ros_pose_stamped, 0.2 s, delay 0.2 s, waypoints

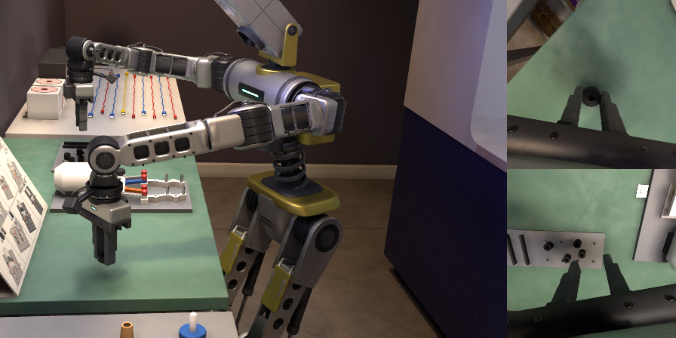R 440 -340 1032, 0 0 -100, 15 99 0, 35. L 605 259 942, 0 0 -100, 21 -98 0, 26. Base. Camera 1033 1367 1547, -54 -78 -33, -83 55 7
right_pose: {position: {x: 0.4396, y: -0.3400, z: 1.0323}, orientation: {x: -0.075, y: -0.997, z: 0.002, w: 0.000}}
right_gripper: {position: 0.0352}
left_pose: {position: {x: 0.6053, y: 0.2588, z: 0.9418}, orientation: {x: 0.994, y: 0.108, z: 0.000, w: 0.000}}
left_gripper: {position: 0.0257}
base: {forward: 0.0000, left: 0.0000, turn_left: 0.000}

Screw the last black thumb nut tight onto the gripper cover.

right_pose: {position: {x: 0.4395, y: -0.3400, z: 1.0323}, orientation: {x: -0.075, y: -0.997, z: 0.002, w: 0.000}}
left_pose: {position: {x: 0.5523, y: 0.1534, z: 0.9971}, orientation: {x: 0.939, y: 0.343, z: -0.002, w: 0.002}}
left_gripper: {position: 0.0151}
base: {forward: -0.0002, left: 0.0000, turn_left: 0.000}
